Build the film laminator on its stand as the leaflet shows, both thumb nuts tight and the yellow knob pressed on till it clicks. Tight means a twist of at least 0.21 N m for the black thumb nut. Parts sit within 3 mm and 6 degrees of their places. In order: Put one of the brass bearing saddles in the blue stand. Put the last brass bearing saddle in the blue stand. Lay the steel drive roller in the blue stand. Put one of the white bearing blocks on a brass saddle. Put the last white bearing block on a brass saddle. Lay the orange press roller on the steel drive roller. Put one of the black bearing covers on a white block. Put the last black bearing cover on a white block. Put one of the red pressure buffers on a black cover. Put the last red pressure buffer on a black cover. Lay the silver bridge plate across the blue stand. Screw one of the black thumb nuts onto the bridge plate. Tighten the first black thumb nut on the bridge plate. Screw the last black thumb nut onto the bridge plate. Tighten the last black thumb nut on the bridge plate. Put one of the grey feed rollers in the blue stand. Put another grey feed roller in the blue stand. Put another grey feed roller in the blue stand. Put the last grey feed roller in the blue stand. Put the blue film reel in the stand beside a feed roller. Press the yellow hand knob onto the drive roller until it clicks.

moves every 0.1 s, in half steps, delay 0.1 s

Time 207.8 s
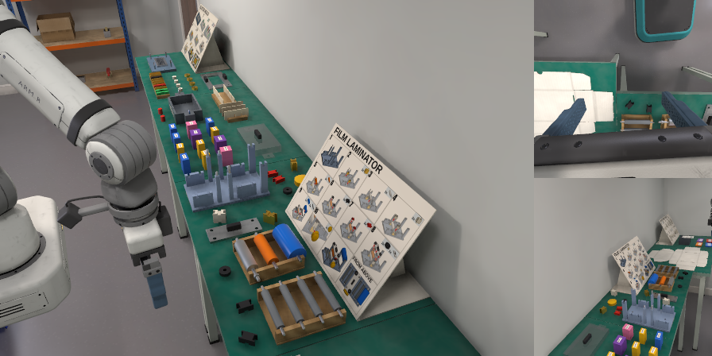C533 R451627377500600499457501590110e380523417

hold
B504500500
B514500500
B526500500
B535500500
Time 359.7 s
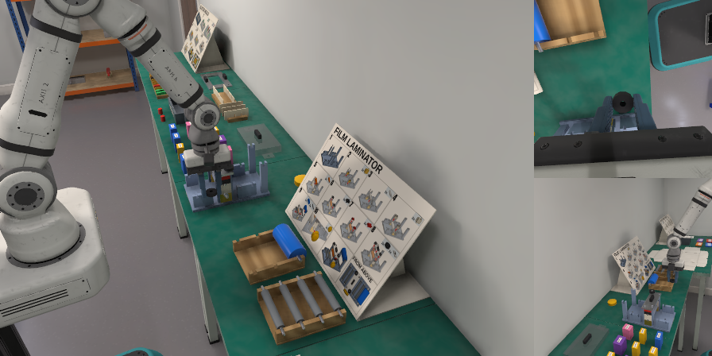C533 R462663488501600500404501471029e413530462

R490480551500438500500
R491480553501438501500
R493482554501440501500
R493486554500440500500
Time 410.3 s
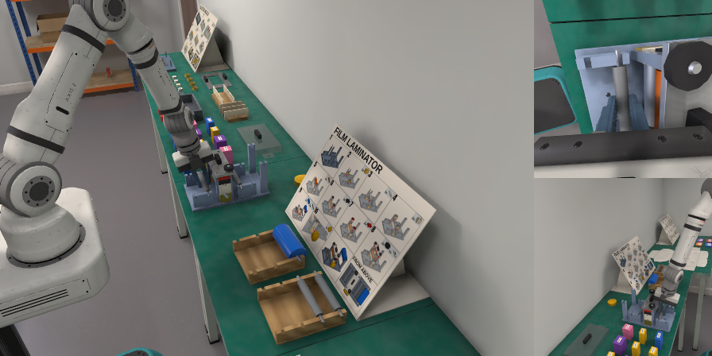C533 R446685533519598507592480533018e412545495

hold
R497492500
R494476497
R490454496
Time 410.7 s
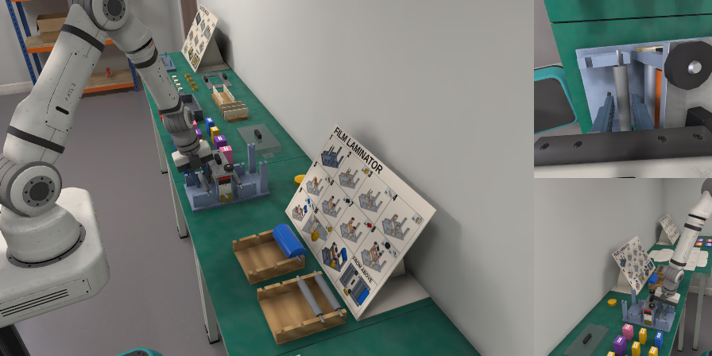C533 R446684533519598507592480533025e412545494

R483432495
R480422495
R480422495
R488434489
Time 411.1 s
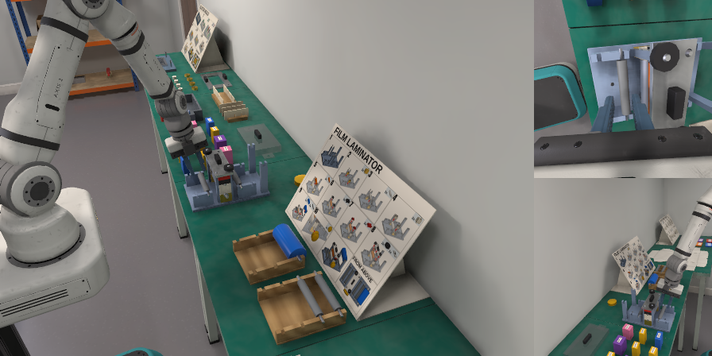C533 R443670532519598507592480533025e406537487

R499454477500500503500
R517472459499500504508
R537486441497500506500
R553496424497500506500
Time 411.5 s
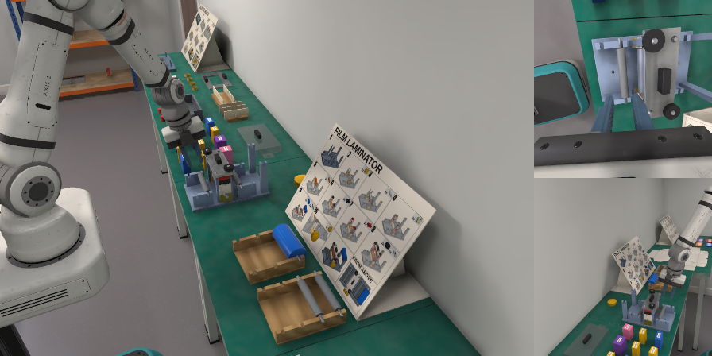C533 R443662528518598507592481533025e401531478

R560504411497500509500
R566508405496500510500
R569510405495500511500
R569514408495500511500
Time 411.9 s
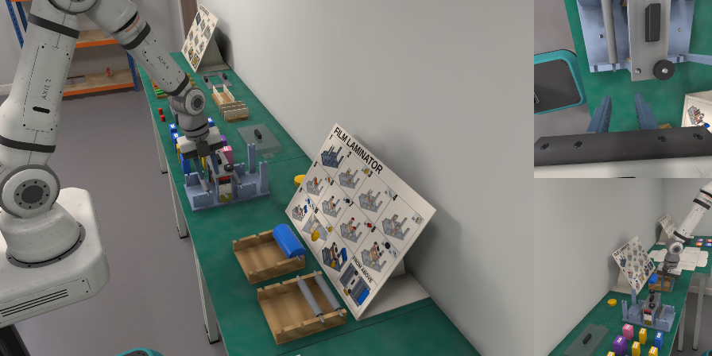C533 R457662508511599505593488534033e408530470

R570516409495500511500
R570516409496500510500
R569518408496500510500
R567518409496500507500
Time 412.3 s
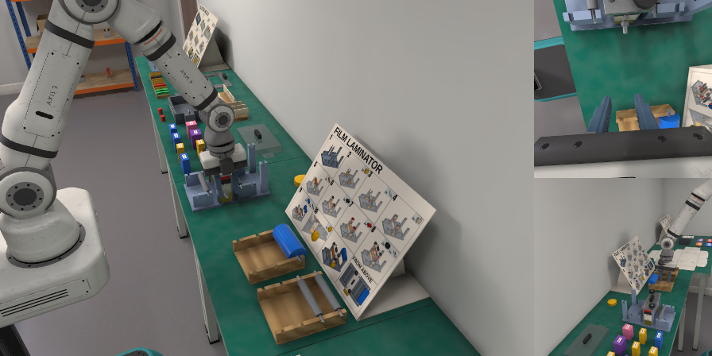C533 R471665490503600502594497534033e419533464

R569518411497500506500
R567516409497500503500
R566512405
R564508404
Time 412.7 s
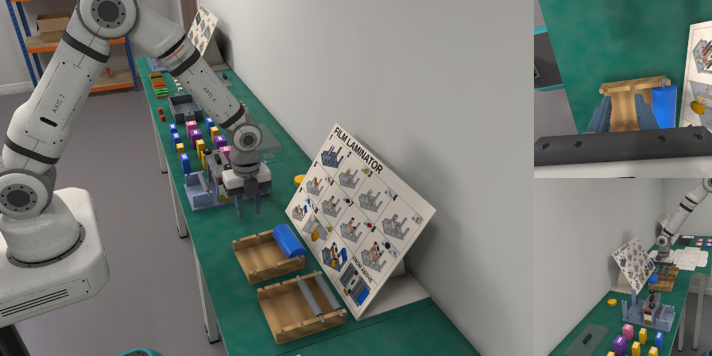C533 R485669472498600501594501534033e430538456

R561508401
R560508400
R559508398
R560510400
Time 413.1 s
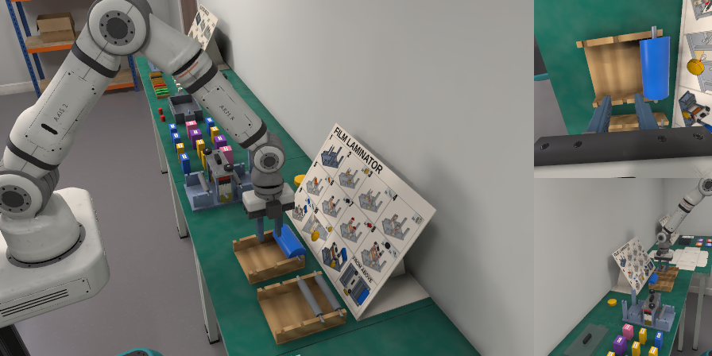C533 R497671454499600500594501534033e438543446

R560512400
R559518404
R556520410
R549522423
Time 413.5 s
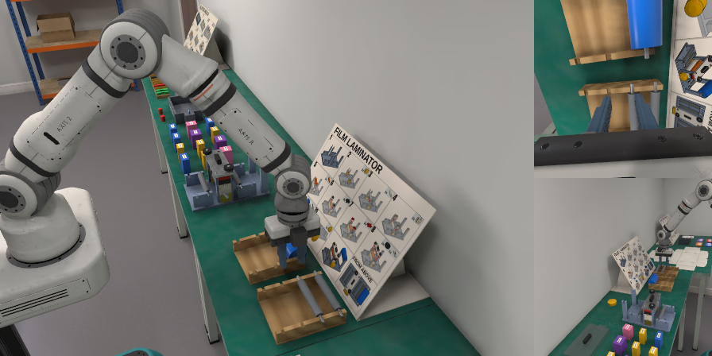C533 R510674432499600500594501534033e445549436

R541522437
R527520457
R516518474
R507512490
